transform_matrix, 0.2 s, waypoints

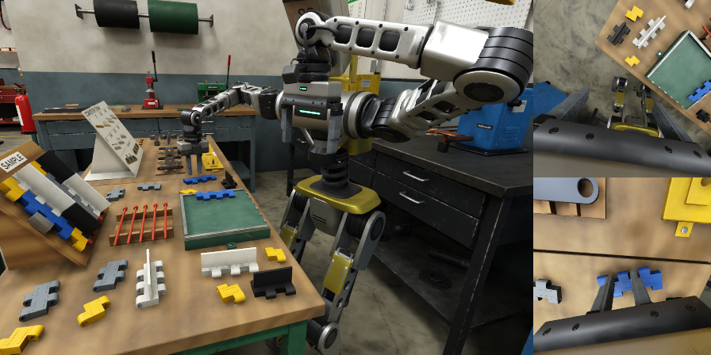R 238 -459 38, 1 0 -100, -99 12 -1, 29. L 303 156 277, 0 0 -100, 0 -100 0, 110. Base. Camera 773 540 412, -64 -69 -34, -74 67 2
right matrix: -0.124 -0.992 0.006 0.238 -0.992 0.124 0.000 -0.459 0.000 -0.006 -1.000 0.038; gripper: 0.029
left matrix: 1.000 0.000 -0.001 0.303 0.000 -1.000 0.000 0.156 -0.001 0.000 -1.000 0.277; gripper: 0.110
base: 0.000 0.000 0.000

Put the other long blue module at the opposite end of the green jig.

right matrix: -0.124 -0.992 0.003 0.236 -0.992 0.124 0.001 -0.460 -0.001 -0.003 -1.000 0.037
left matrix: 1.000 0.000 -0.001 0.304 0.000 -1.000 0.000 0.156 -0.001 0.000 -1.000 0.277
